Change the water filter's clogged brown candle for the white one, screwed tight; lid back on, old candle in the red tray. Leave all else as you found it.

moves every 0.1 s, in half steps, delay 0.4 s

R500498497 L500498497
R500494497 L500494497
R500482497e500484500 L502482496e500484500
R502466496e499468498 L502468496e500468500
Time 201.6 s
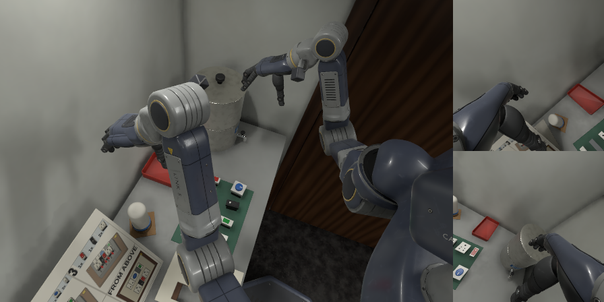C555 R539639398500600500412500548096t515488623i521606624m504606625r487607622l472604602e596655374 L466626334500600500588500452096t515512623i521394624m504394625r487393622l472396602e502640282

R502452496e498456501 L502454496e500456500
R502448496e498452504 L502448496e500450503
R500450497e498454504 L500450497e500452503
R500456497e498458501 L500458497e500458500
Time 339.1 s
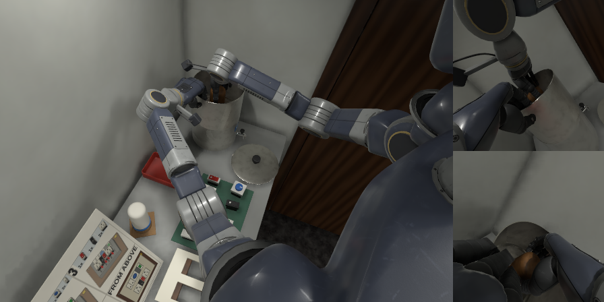C555 R508672432500600500511500599056t515511624i521583626m504581626r488581622l473582609e577638376 L494666414524589540453546425000t515462624i522448624m504446626r488435622l473425609e500643307

Ri500494500r500495500l500495500
Rt500509499i500496499m500496499l500499500
Rt501525496i500489497m500492498
Rt503538490i499481495m500489497
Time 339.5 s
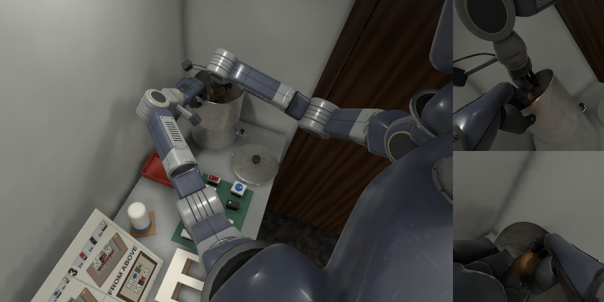C555 R508672432500600500511500599049t515513624i521577626m504577626r488575622l473575609e577638376 L494666414524589540453547425000t515462624i522448624m504446626r488435622l473425609e500643307

Rt503539488i499479494m500488496
Rt503540488i499477494m500485496r500498500l500498500
Ri499476494
Rl500498500
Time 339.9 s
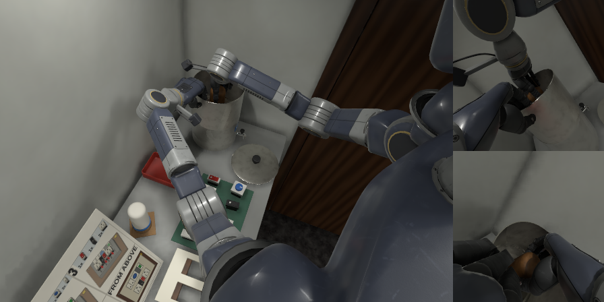C555 R508672432500600500511500599046t515514624i521575625m504576626r488570622l473572609e577638376 L494666414524589540453547425000t515462624i522448624m504446626r488435622l473425609e500643307

Lt505472487i498512495
hold
R500498497500496500500
R500498497500488500500
R502498496500478500500
R502498496500468500500
R502498496500464500500
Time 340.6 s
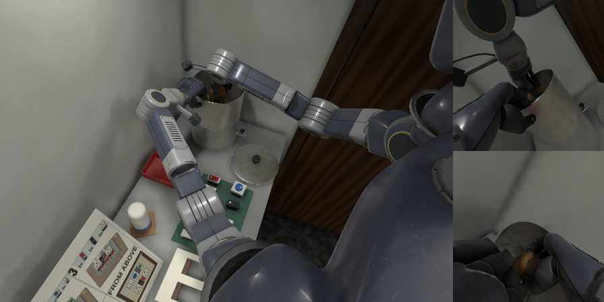C555 R508672432500600500511500599045t515516624i520575625m504576626r488568622l472570609e577638376 L494666414524589540453547425000t515462624i522448625m504446626r488435622l473425609e500643307

R502496496500462500500
R501496494500462500500
R499496496500462500500
R499496496500460500500e526498507
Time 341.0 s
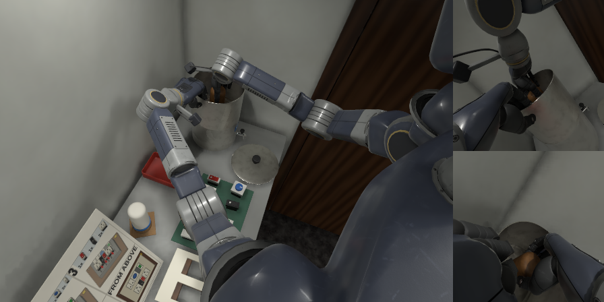C555 R508672432500600500496500600045t516516624i520575625m504576626r488568622l472570609e581640376 L494666414524589540453546425000t515462624i522448625m504446626r488435622l473425609e500643307

R502496496501460502500
R502496496500462500500
R501496494500462500500t501539487
R501496494500462500500
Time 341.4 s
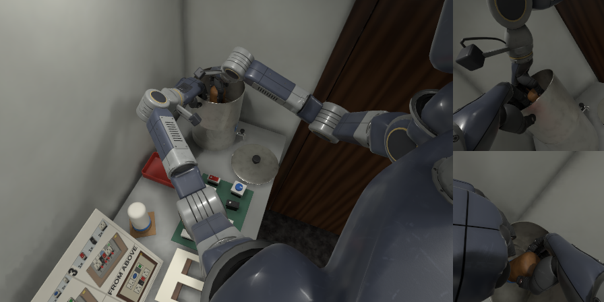C555 R508672431500600500468501595045t516516625i520575625m504576626r488568622l472570609e586642376 L494666414524589540453546425000t515462624i522448625m504446626r488435622l473425609e500643307

R502494496500462500500
R503494495500462500500
R503494495500462500500
R503494495500462500500
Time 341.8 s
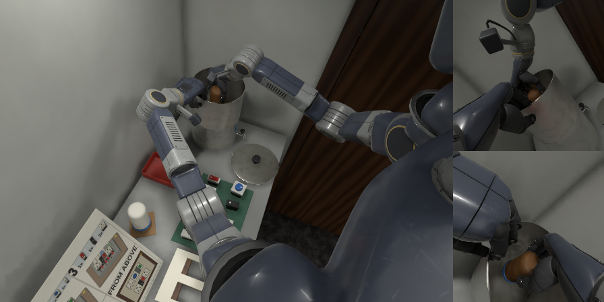C555 R508672431501600500445500583045t516517625i520576625m504576626r488568622l472570609e592642377 L495666414524589540453546425000t516462624i522448625m504446626r488435622l473425609e500643307

R502494496498462501500i500475493m501484495r500495498
R502492496498462501500
R502492496500462500500e498478517
R502492493500462500500e496476518
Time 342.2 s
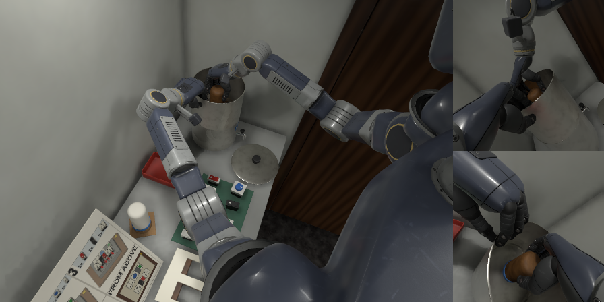C555 R508672431501600500421500561044t515517624i520576626m504577626r488568622l472570609e595641378 L495666414524589540453546425000t516462624i522448625m504446626r488435622l473425609e500643307

R502492493500462500500
R502492496500462500500
R502490496499462498500
R502490496499466498500
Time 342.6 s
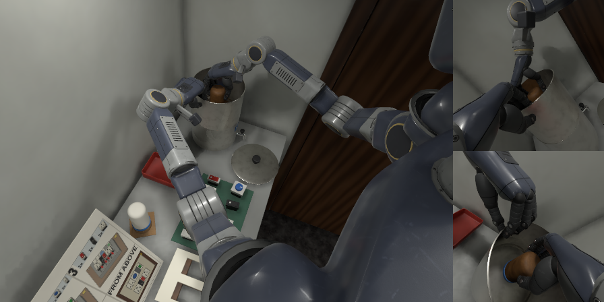C555 R508672431500600500407500536044t515517624i521576626m504576626r487567621l472570609e596638380 L495666414524589540453546425000t516462624i522448625m504446626r488435622l473425609e500643307

R502492496500472500500
R502492493500482500500
hold
hold
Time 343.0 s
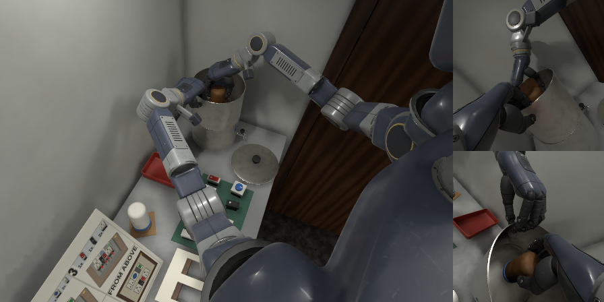C555 R509672430500600500400500508044t515517624i521576626m504577626r487567621l472570609e594634383 L495666414524589540453546425000t516462624i522448625m504446626r488435622l473425609e500643307

Rt501529492i500481495m501487496r500498500
Rt500510498i500493499m500496499r500499500
Rt500499500i500501500m500501500r500501500l500501500
R501492494500500500500t500498500i500502500m500502500r500502500l500503500
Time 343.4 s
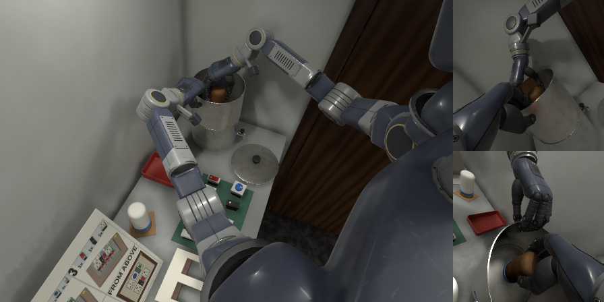C555 R509672430500600500400500494044t515517624i521576626m504577626r487567621l472570609e592632384 L495666414524589540453546425000t516462624i522448625m504446626r488435622l473425609e500643307

Rt500497500i500503500m500503500r500503500l500504500
Rt500497500i500504500m500504500r500504500l500505500
Rt501490500i500511500m500510500r501513500l500516500
R500500497t501488500i500512500m500511499r501515501l500518499
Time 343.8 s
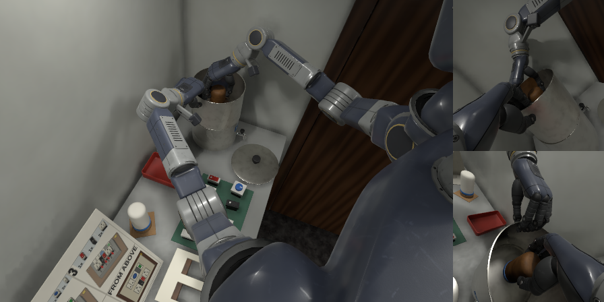C555 R509671430500600500400500494048t514515624i521578626m504578626r487568621l472571609e592632384 L495666414524589540453546425000t516462624i522448625m504446626r488435622l473425609e500643307

Rt500491500i500508500m500507499r500515500
Rt500497500r500510500
hold
hold
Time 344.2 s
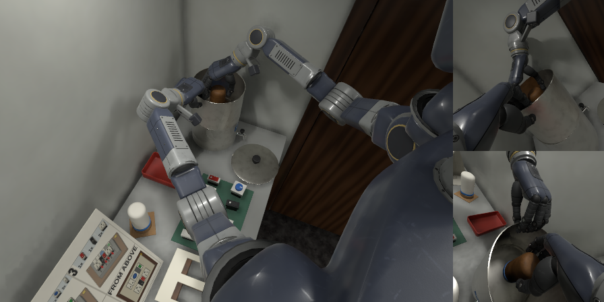C555 R509671430500600500400500494064t515508624i521586626m504586626r487578622l472585610e592632384 L495666414524589540453546425000t516462624i522448625m504446626r488435622l473425609e500642307

hold
hold
R499498496
hold
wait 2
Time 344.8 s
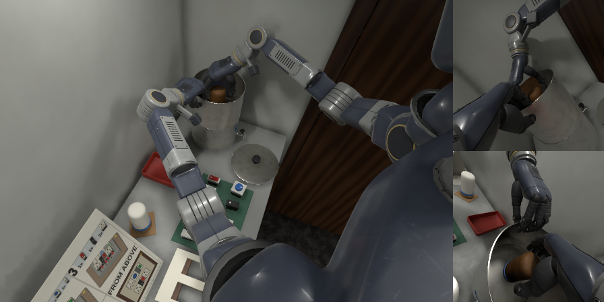C555 R509671430500600500400500494074t515503624i521591626m504591625r488591622l472592608e591632384 L495666414524589540453546425000t516462624i522448625m504446626r488435622l473425609e500642307

R498498497500508500500
R498498497500518500500 Li498511495m500511495r500506498l501502500
R499498496500528500500
R499498498500534500500
R499498498500538500500
R498498497502538499500
R498500497503538500500
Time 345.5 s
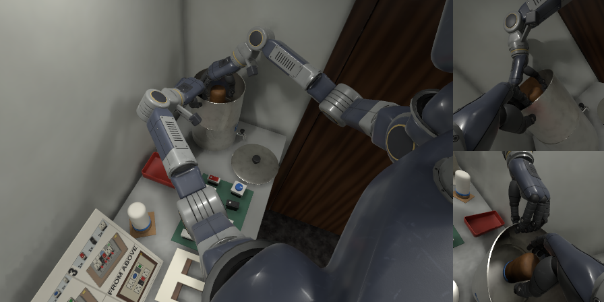C555 R509671430500600500400500500074t515503624i521591626m504591625r488591622l472592608e592633384 L495666414524589540453546425000t516462624i522448625m504446626r488435622l473425609e500642307

R498500497501538502500e507510492
R498500497500538500500
R499500498500538500500
R498500497500538500500
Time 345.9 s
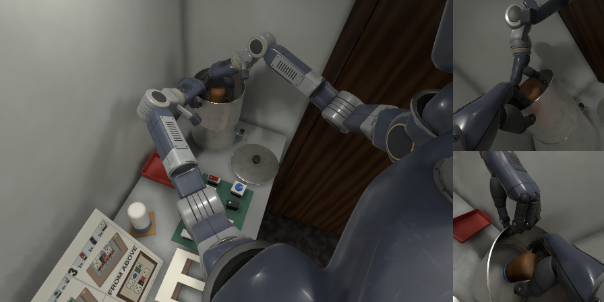C555 R509671430501600500404501527074t515503624i521591626m504591625r488591622l472592608e595637381 L495666414524589540453546425000t515462624i521448625m503446626r488435622l473425609e500642307

R499500496500538500500
R499498498502538499500
R500498500502538499500
R499498498500538500500
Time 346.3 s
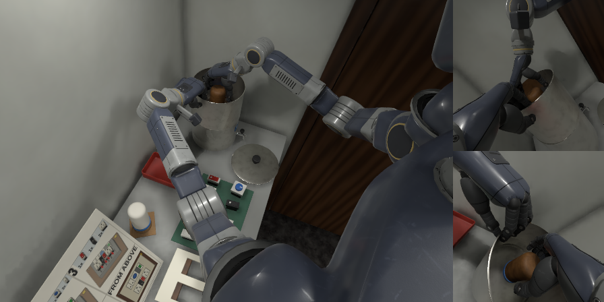C555 R508671430500600500416500554074t515503624i521591626m504591625r488591622l472592608e596639379 L495666414524589540453546425000t515462624i521448625m503446626r488435621l473425609e500642307

R499498498500538500500
R499498498500538500500
R499500498500538500500e478494504 Lt506473488i499510496l500502500
R499500498502538499500
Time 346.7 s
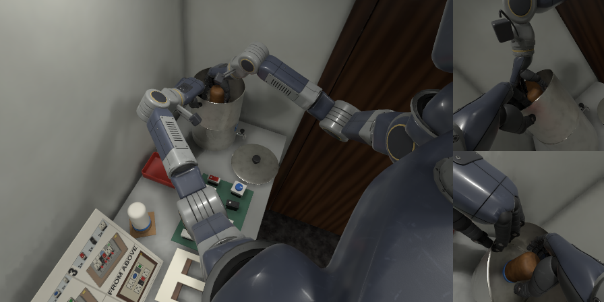C555 R508671431500600500435500576074t515503624i521591626m504591625r488591622l472592608e593641377 L495666414524589540453546425000t515462624i521448625m503446626r488435621l473425609e500642307

R500500500502538499500
R499498498500538500500
R499498498500536500500
R499498498500536500500
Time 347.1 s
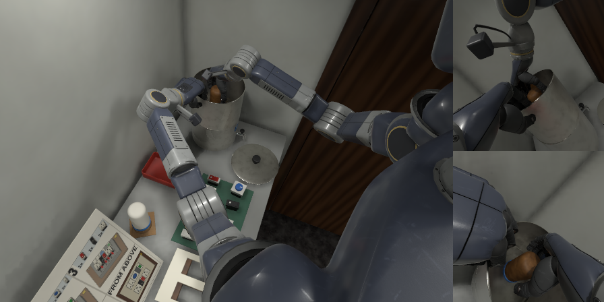C555 R508671431500600500459500591074t515503624i521591626m504591625r488591622l472592608e589641377 L495666414524589540453546425000t515462624i521448625m503446626r488435621l473425609e500643307

R502498499500536500500
R500498497500530497500
R500500497500522497500
R500498497500512500500
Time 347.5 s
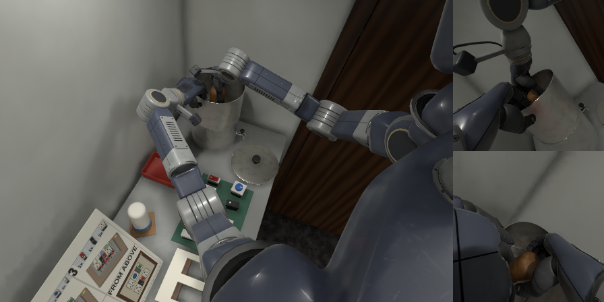C555 R508672431500600500487500599074t515503624i521591626m504591625r488591622l472592608e583640377 L495666414524589540453546425000t515462624i521448625m503446626r488435621l473425609e500643307

hold
R500498497
hold
Rt500504500i500498500m500496500r500497500l500496501
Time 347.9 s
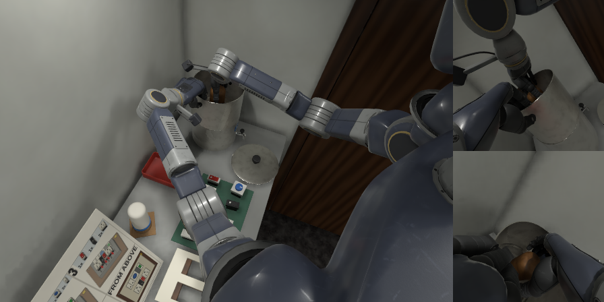C555 R508672432500600500510500600074t515503624i521591626m504591625r488591622l472592608e577638376 L495666414524589540453546425000t515462624i521448625m503446626r488435621l473425609e500643307

Rt500505500i500497500m500495500r500496500l500495501
Rt500505500m500495500r500496500l500494501
Rt500505500i500497500m500495500r500496500l500495500
Rt500504500i500497500m500495500r500495500l500495500
Rt500504500i500497500m500495500r500495500l500496500
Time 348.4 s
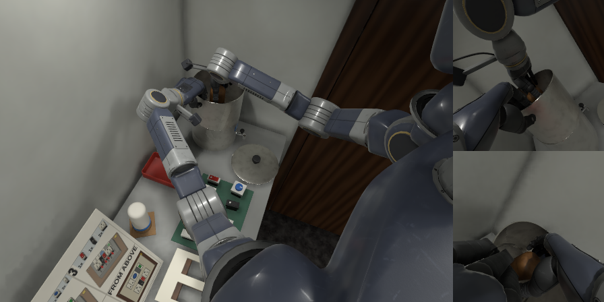C555 R508672432500600500511500599072t515503624i521591626m504590625r488590622l472591609e577638376 L495666414524589540453546425000t515462624i521448625m503446626r488435621l473425609e500643307

Rt500504500i500497500m500495500r500495500l500496500
Rt500504500i500497500m500495500r500495500l500496500
Rt500504500i500497500m500495500r500495500l500496500
Rt500504500i500496500m500495500r500495500l500496500 Lt505473488m502512494
